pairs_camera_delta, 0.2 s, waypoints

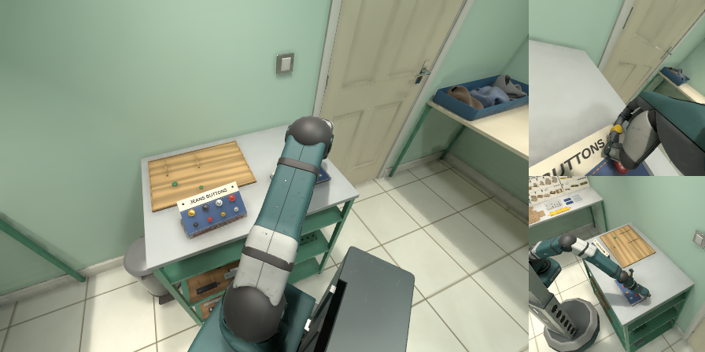R 226 -59 1068, -16 59 79, 61 -57 55, 4, tips 18 33 106, 18 59 108, 7 45 63. Base. Head -60 46. Camera 748, 0 -70 -72

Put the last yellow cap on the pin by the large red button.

position x=+0 y=+0 z=+0 rotation rx=+0.0 ry=-0.1 rz=+0.0 grip=-4 thumb thumb_x=+0 thumb_y=+5 thumb_z=-3 index index_x=+2 index_y=-7 index_z=-4 middle middle_x=+0 middle_y=+0 middle_z=+1 | base forward=+0 left=+0 turn_left=+0.0
